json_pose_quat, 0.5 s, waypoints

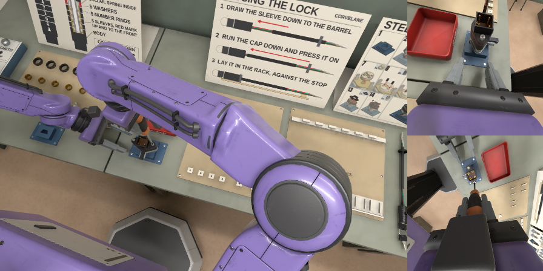R 400 14 233, 2 2 -100, 100 -9 2, 30. L 392 112 34, 6 -76 -64, -100 -8 0, 50. Base. Camera 218 -217 787, 34 13 -93, 34 -94 0
{"right": {"position": [0.400, 0.014, 0.233], "rotation": [0.001, 0.739, 0.674, 0.013], "gripper": 0.030}, "left": {"position": [0.392, 0.112, 0.034], "rotation": [0.286, 0.664, -0.616, 0.312], "gripper": 0.050}, "base": [0.000, 0.000, 0.000]}

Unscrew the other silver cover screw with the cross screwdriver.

{"right": {"position": [0.397, 0.014, 0.231], "rotation": [-0.010, 0.162, 0.987, 0.010], "gripper": 0.000}}
